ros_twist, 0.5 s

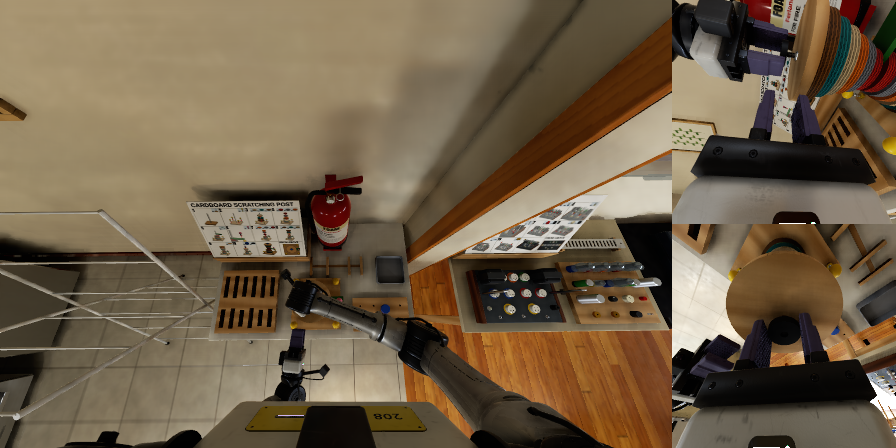R 250 91 266, 0 0 -100, 80 -60 0, 37. L 146 124 250, 100 -9 0, 0 -1 -100, 24. Base. Head 0 69. Camera 216 0 1074, 36 0 -93, 0 -100 0

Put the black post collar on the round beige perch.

right_twist: {linear: {x: 0.001, y: 0.000, z: -0.020}, angular: {x: 0.00, y: 0.00, z: 0.00}}
right_gripper: {position: 0.033}
left_twist: {linear: {x: 0.000, y: 0.000, z: 0.000}, angular: {x: 0.00, y: 0.00, z: 0.00}}
left_gripper: {position: 0.024}
cmd_vel: {linear: {x: 0.000, y: 0.000}, angular: {z: 0.000}}
head: {pan: 0.00, tilt: 0.00}
